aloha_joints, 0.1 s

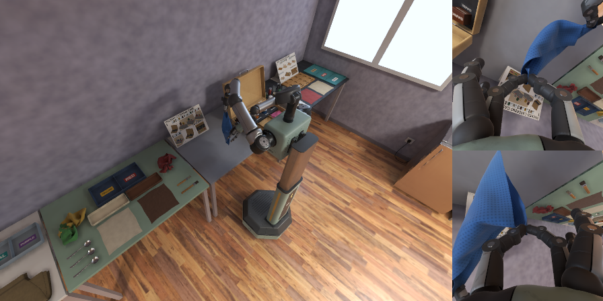R joints 73 24 -86 119 -53 -46 28, 504 102 309, 51 52 -69, -70 72 2, 0, tips 0 -10 143, 23 77 145, 0 3 143, -23 78 145. L joints 118 -6 -125 57 -74 37 92, 658 21 425, 10 7 -99, -53 85 1, 0, tips 0 8 143, 23 -77 145, 0 -5 144, -23 -77 145. Torso joints 891. Base. Camera -470 998 1618, 49 -42 -76, -66 -75 -1
[2.059, -0.107, -2.190, 0.992, -1.290, 0.638, 1.607, 0.00, 0.000, 0.008, 0.143, 0.023, -0.077, 0.145, 0.000, -0.005, 0.144, -0.023, -0.077, 0.145, 1.269, 0.424, -1.497, 2.075, -0.921, -0.794, 0.486, 0.00, 0.000, -0.010, 0.143, 0.023, 0.077, 0.145, 0.000, 0.003, 0.143, -0.023, 0.078, 0.145, 0.891, 0.000, 0.000, 0.000]

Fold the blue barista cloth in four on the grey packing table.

[2.041, -0.097, -2.179, 1.011, -1.269, 0.606, 1.621, 0.00, 0.000, -0.007, 0.134, 0.023, -0.077, 0.145, 0.000, 0.019, 0.129, -0.023, -0.078, 0.145, 1.366, 0.310, -1.468, 2.023, -1.211, -0.675, 0.779, 0.00, 0.000, 0.006, 0.135, 0.023, 0.078, 0.145, 0.000, -0.018, 0.130, -0.023, 0.078, 0.145, 0.890, 0.000, 0.000, 0.000]
